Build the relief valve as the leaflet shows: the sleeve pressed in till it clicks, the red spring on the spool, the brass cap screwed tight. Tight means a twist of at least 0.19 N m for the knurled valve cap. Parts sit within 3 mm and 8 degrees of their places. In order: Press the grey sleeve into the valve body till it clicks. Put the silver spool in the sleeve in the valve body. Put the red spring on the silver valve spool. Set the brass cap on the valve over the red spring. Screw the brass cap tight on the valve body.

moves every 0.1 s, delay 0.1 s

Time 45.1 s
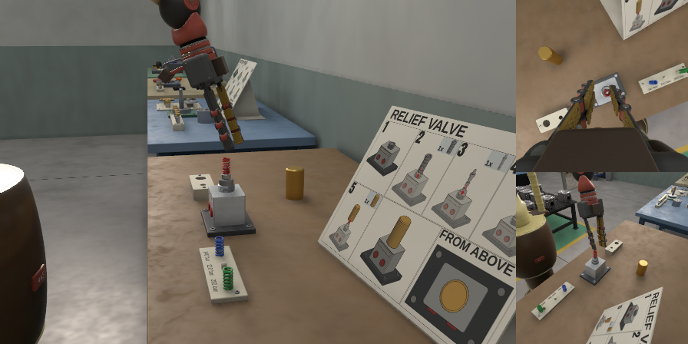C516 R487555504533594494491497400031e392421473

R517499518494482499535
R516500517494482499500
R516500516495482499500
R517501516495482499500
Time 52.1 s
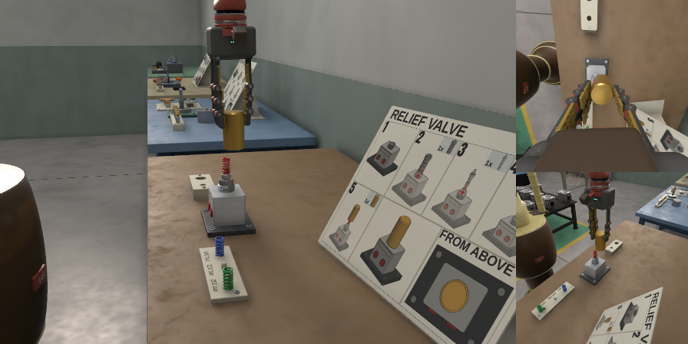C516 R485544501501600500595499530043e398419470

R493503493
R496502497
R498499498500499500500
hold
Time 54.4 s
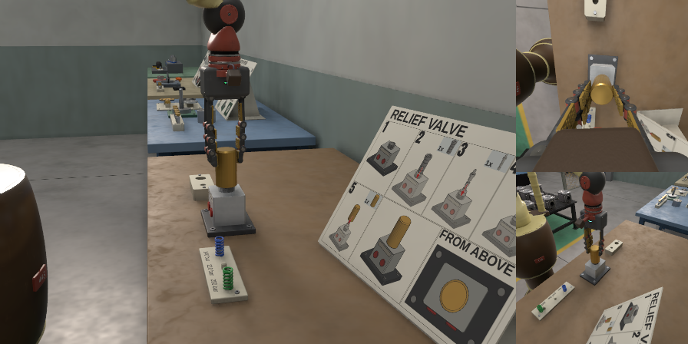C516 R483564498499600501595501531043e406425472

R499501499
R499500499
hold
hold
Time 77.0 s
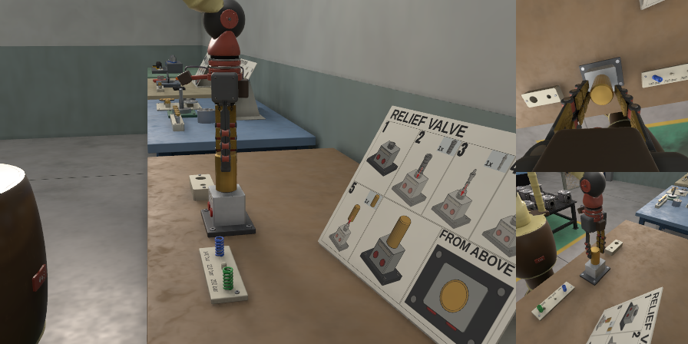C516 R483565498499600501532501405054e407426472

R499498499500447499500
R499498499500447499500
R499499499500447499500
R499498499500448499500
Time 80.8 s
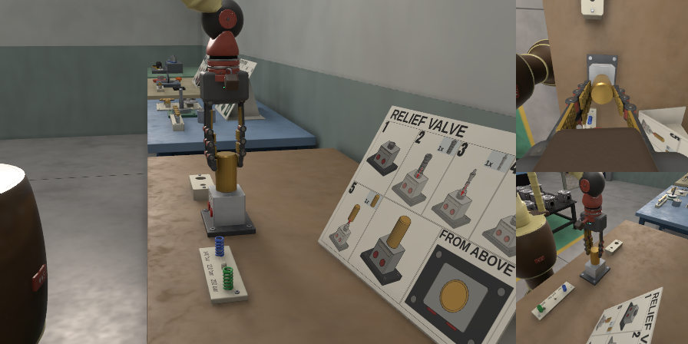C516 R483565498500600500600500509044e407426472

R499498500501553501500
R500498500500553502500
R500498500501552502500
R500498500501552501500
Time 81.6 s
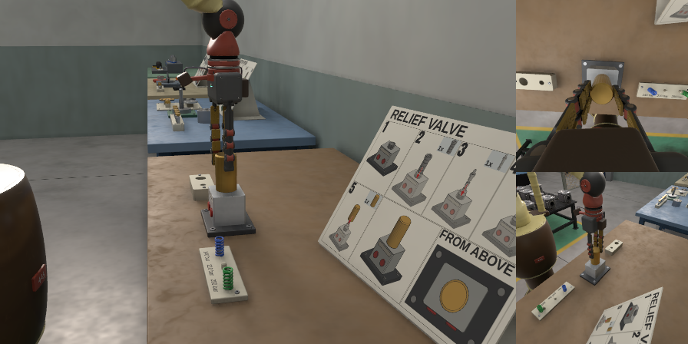C516 R482565498499600500511500401044e407427472

R500498499501553501500
R500499499500552500500
R500499499500552500500
R500498499500553500500
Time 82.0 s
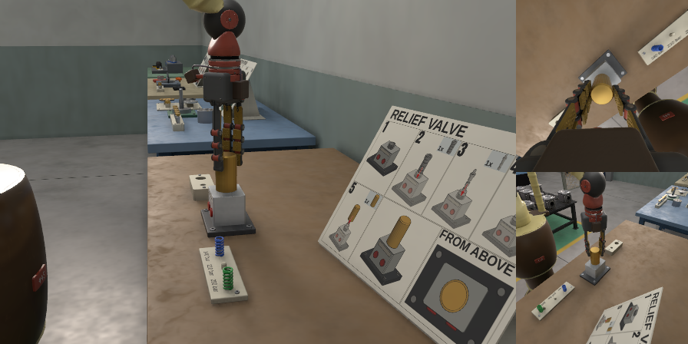C516 R483565499499600501439500421044e407427472

R500498499500553500500
R500498499500553500500
R500498498500553501500
R500498498500553501500
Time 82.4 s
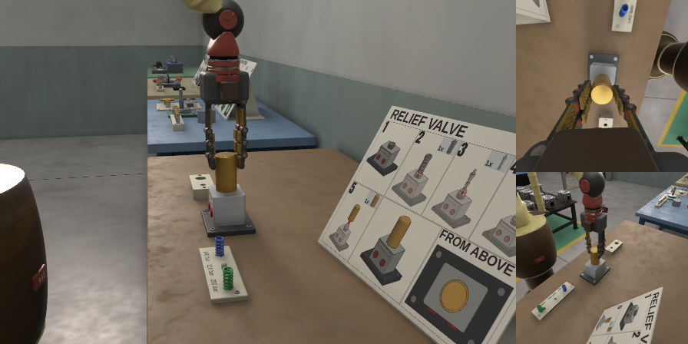C516 R483566499500600501401500487044e407427472

R499498498500552501500
R499498498500552501500
R499498498500551501500
R499498499500544501500
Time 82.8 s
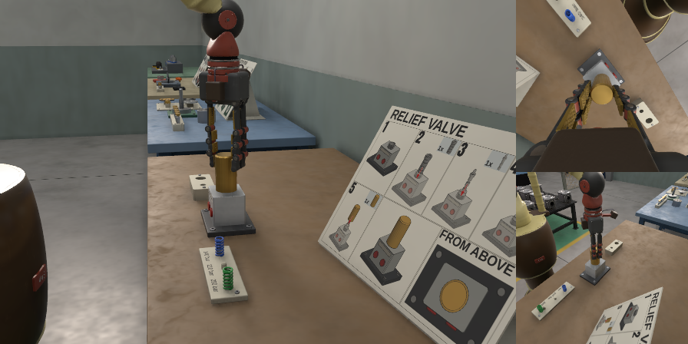C516 R483566499500600501419499559044e407426472

R499498499500533501500
R499498499500519501500
hold
hold
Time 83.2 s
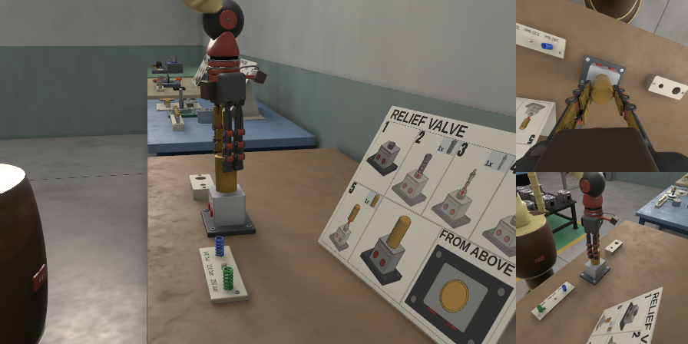C516 R483566499499600500450499586044e407427472

hold
R499498498500500500514
R499497498500498500510
R499497499500487500500
R499497499500474500500
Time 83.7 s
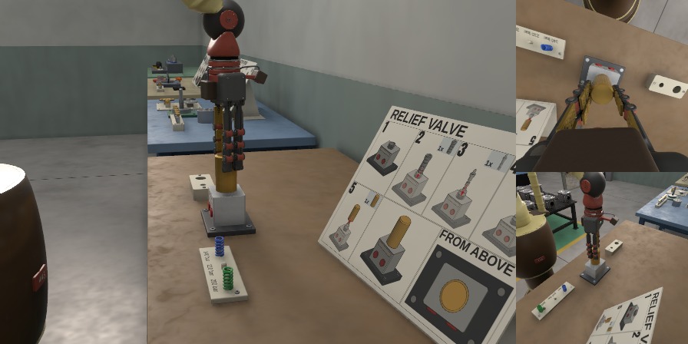C516 R483566499499600500444499583044e407427472

R499497498501461500500
R499498499501451499500
R499499499500447499500
R498499499500446499500
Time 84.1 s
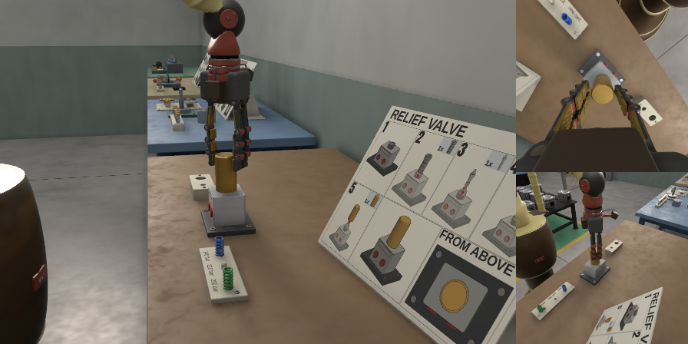C516 R483565498499600501402499521054e407426472

R498499499500445499500
R499498499500445499500
R499498499500446499500
R499498499500446500500
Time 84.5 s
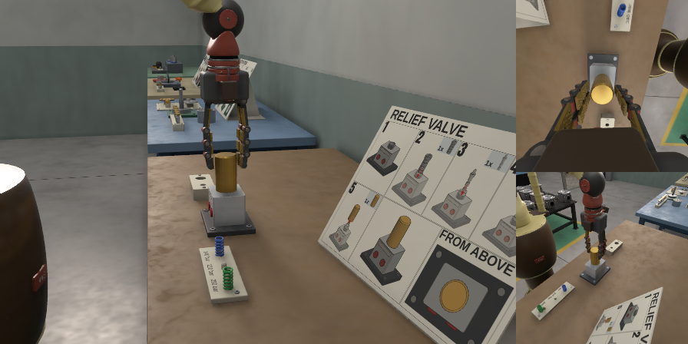C516 R483565499500600501412500453054e407426472

R499499498500446500500
R499499499500445499500
R499499499500445499500
R499498499500446499500
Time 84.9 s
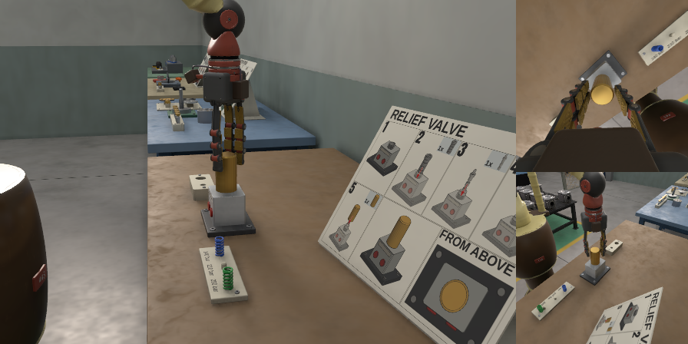C516 R483565499499600500473500404054e407427472

R499498499500446499500
R499498499500445499500
R499498499500445500500
R499498499500446500500
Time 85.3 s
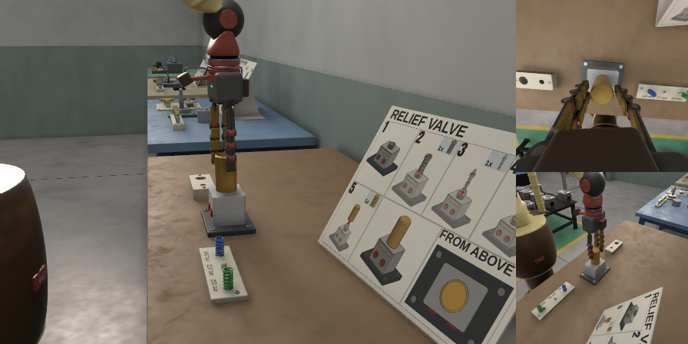C516 R483565499499600500551501414054e407427472

R499499499501446499500
R499499499501447499500
R499498498500456499500
R499498499500467499500
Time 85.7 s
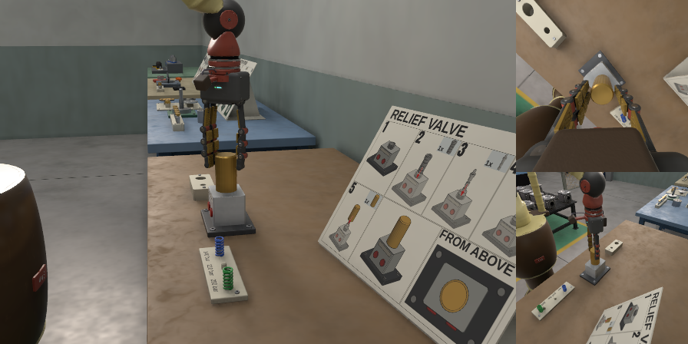C516 R483565498499600501595501470054e407427472

R499498499500481499500
hold
hold
R499498499500501500484
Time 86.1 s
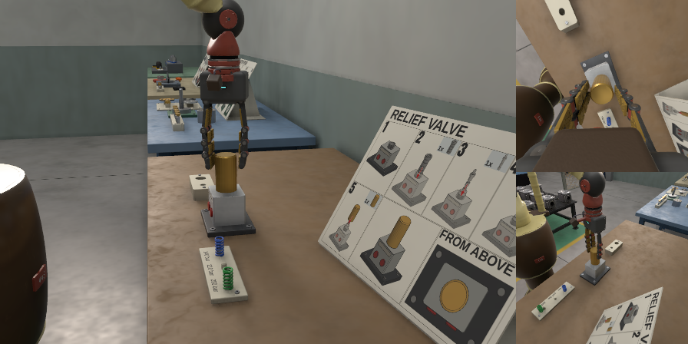C516 R483565498500600501599501487054e407427472

hold
hold
hold
hold
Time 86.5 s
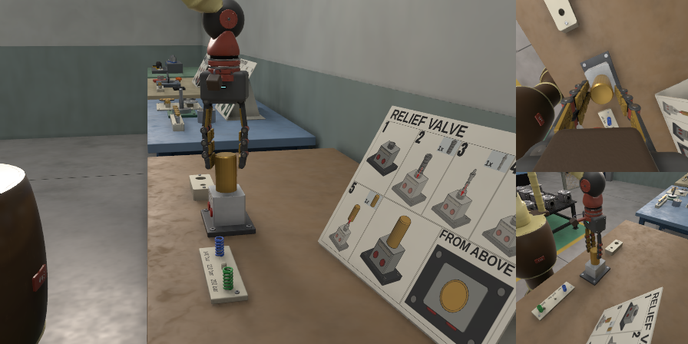C516 R483565498499600501599501486053e407427472

hold
hold
hold
R499498499500502500500
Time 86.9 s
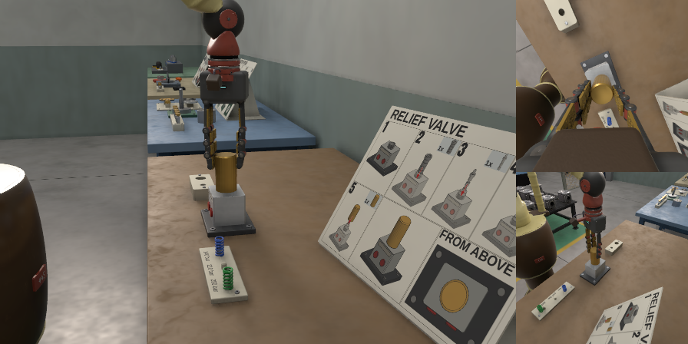C516 R483565498499600501599501486044e407427472

R499499499500512500493
R499499499500524500504
R499499499500537501500
R499499499501546501500
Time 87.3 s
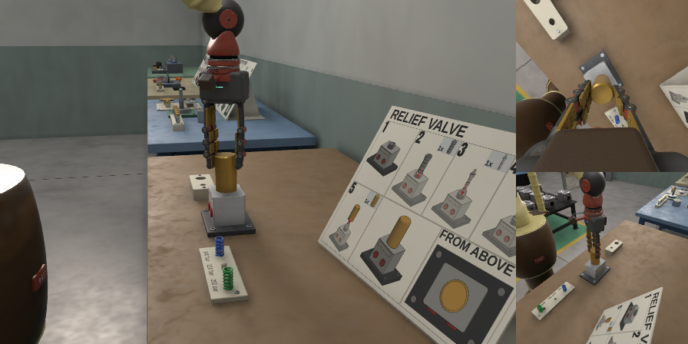C516 R483565498499600500589501455044e407427472

R499499499501550501500
R499499499500551501500
R499498499500551501500
R499498499501551501500
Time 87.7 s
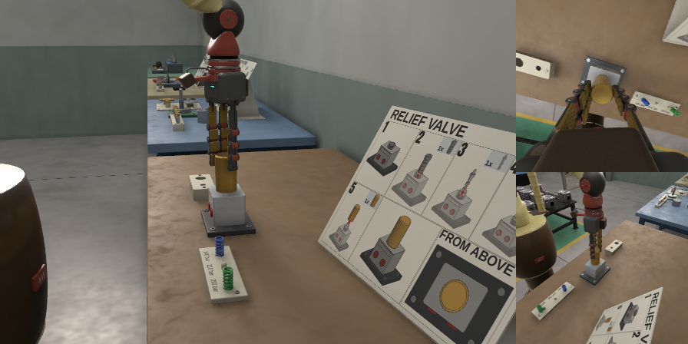C516 R483565498499600500527500404044e407427472

R499498499501551500500
R499498499501551500500
R499498499500551501500
R499498499500550501500
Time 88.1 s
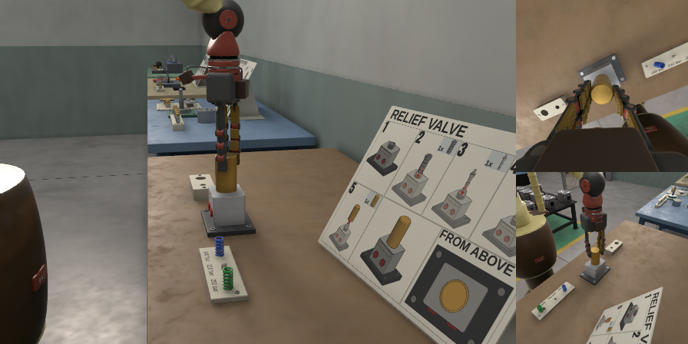C516 R483565498499600500462500407044e407427472

R499498499500550500500
R499498499500551500500
R500498499500551500500
R500498499500550501500
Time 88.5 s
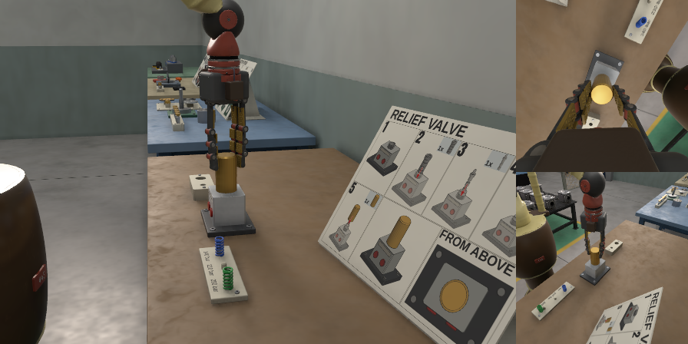C516 R483565498499600501410500457044e407427472

R500498499500544501500
R500498499500538501500
R499499499500530500500
R499499498500524500500
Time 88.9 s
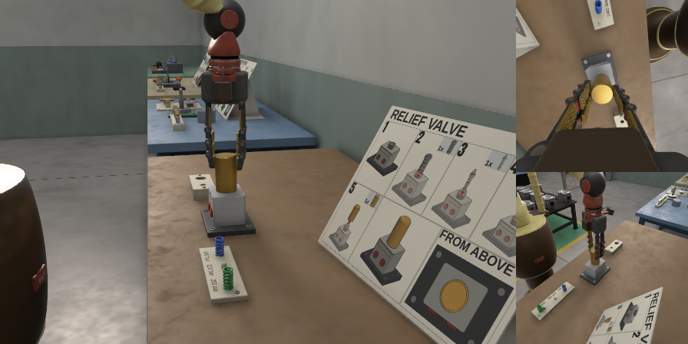C516 R483565499499600501401499516044e407427472

R499499498500519500500
R499499498500515500500
R499498499500509500500
hold
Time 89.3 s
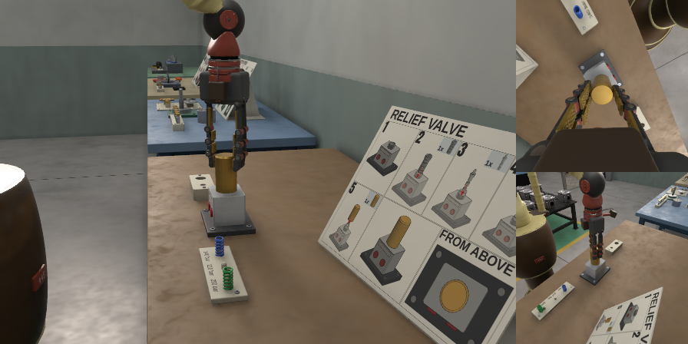C516 R483565498499600501405499532044e407427472

hold
R500498499500503499490
R500498499500505499500
R500498499500507500500
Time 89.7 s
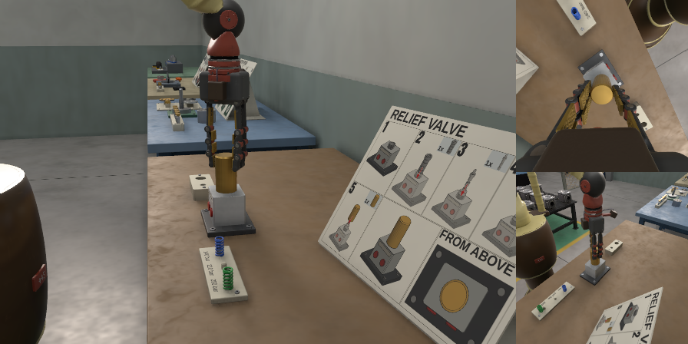C516 R483565498499600500407499536044e407427472

R500498499500507500500
R500498499501508500500
R500498499501509500500
R500498499500509500500
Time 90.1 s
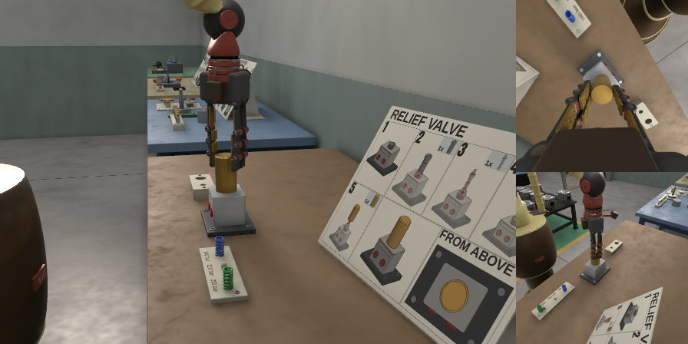C516 R483565498499600501411498545044e407427472

R500498499500508500500
hold
hold
R499498498500502499518
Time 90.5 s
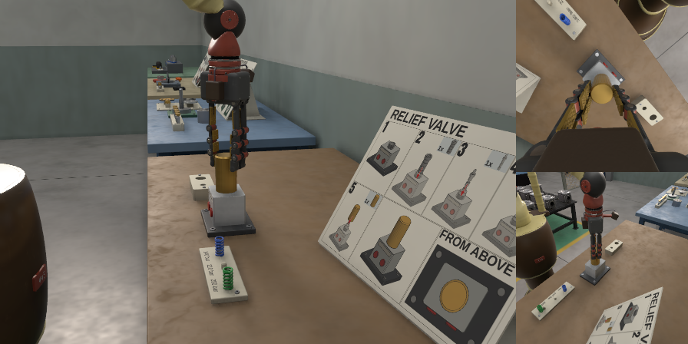C516 R483565499499600501414499550043e407427472

hold
R499498498500501500500
hold
hold
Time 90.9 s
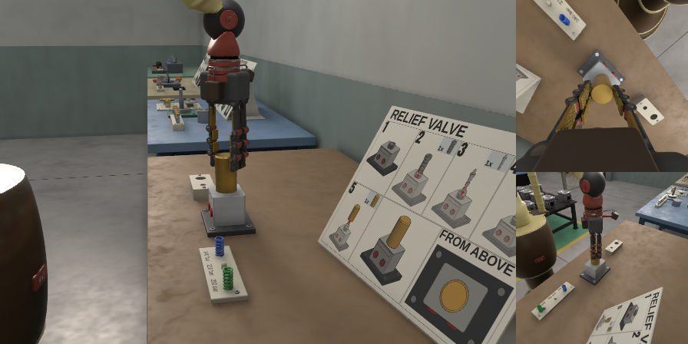C516 R483565498499600501414499551049e407427472

hold
hold
hold
hold
R499494499
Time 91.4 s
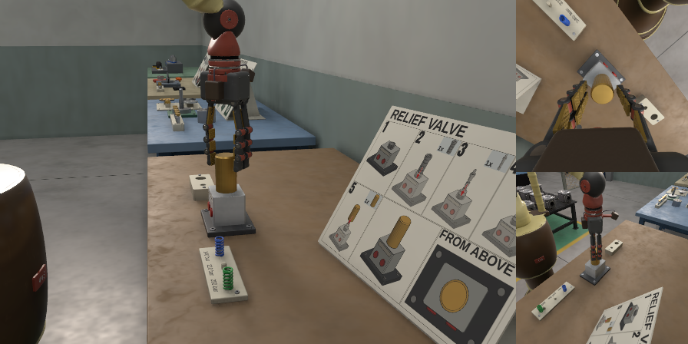C516 R483565498499600501414499551062e407427472

R499488499
R499477499
R497469498500500499500
R492463496501499495500
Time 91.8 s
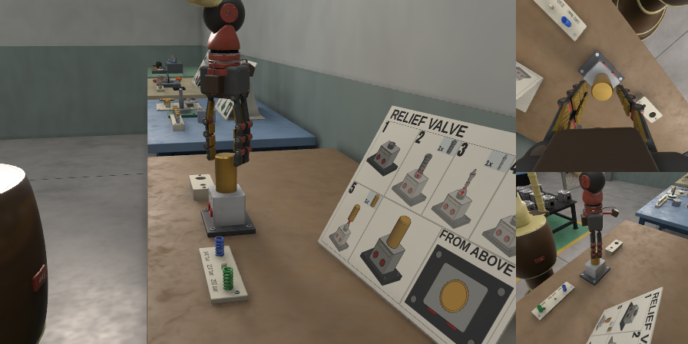C516 R483559498499600501414499551062e403424471

R486463494503499491500
R480468492504499487500
R476476491504499485500
R475484491504498485500
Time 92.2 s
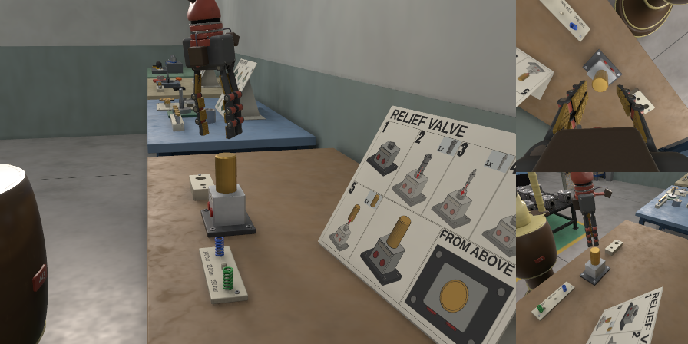C516 R477546496514599505414510550062e382415464

R477488491503499488500
R481492493502499493500
R487494495501500497500
R493497497
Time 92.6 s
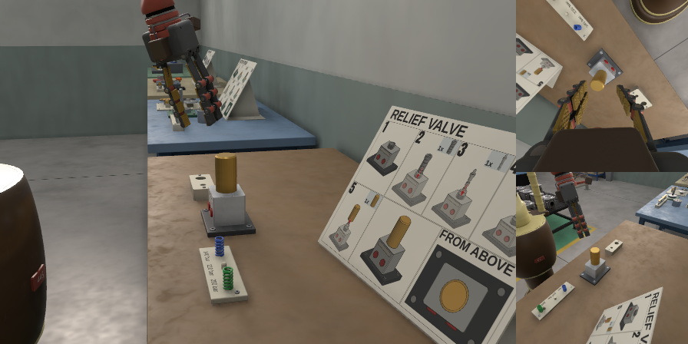C516 R468541493530595510416521549062e367412459

R497498498
hold
hold
hold
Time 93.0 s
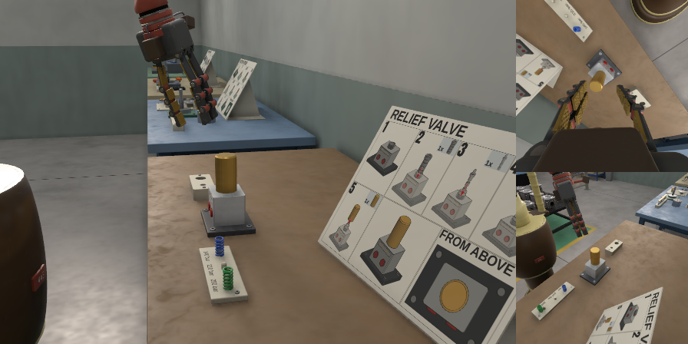C516 R467541493529595509416521550062e366412459

hold
hold
hold
hold
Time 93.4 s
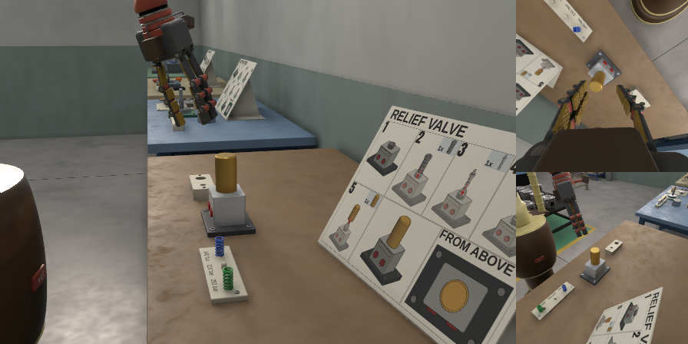C516 R467541493529595509416521550062e366412459

hold
hold
hold
hold
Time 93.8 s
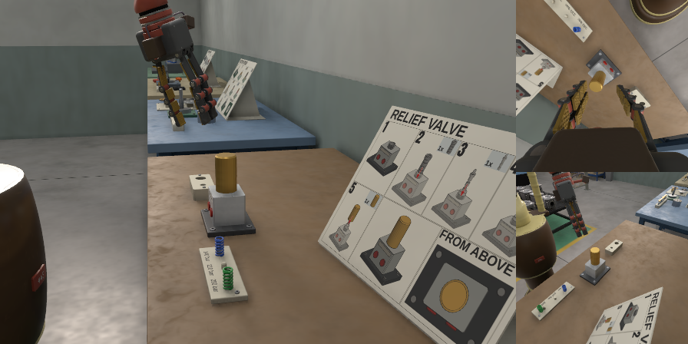C516 R467541493529595509416521550062e366412459

hold
hold
hold
hold
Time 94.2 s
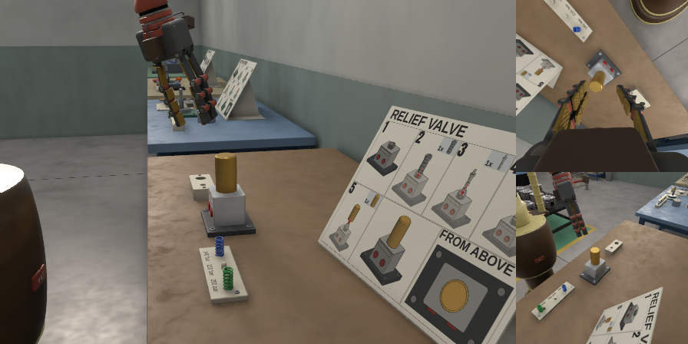C516 R467541493529595509416521550062e366412459

done
